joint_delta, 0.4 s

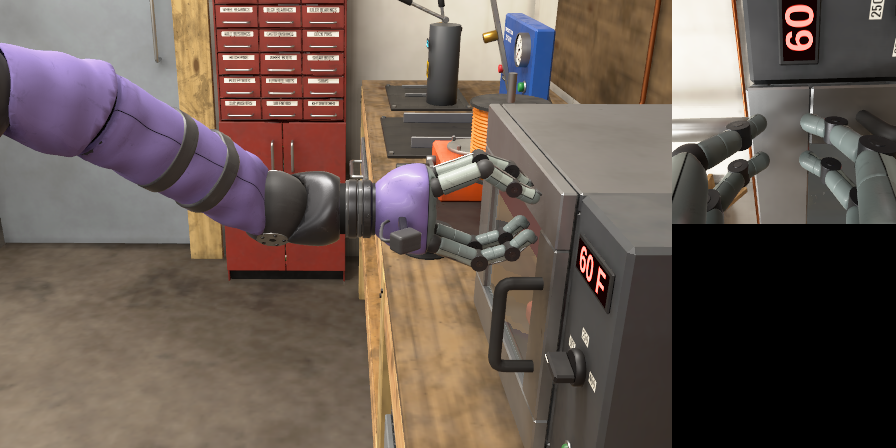R joints -54 40 -10 86 -115 53 -43, 686 404 1186, 100 -1 0, 0 0 -100, 27, tips 18 -21 147, 18 22 146, -18 21 146, -18 -21 146. Torso joints 537. Camera 504 -306 1456, -1 93 -37, 100 1 0

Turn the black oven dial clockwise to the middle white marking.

R511507498487488482504501t500499500i500500500m500500500r500500500
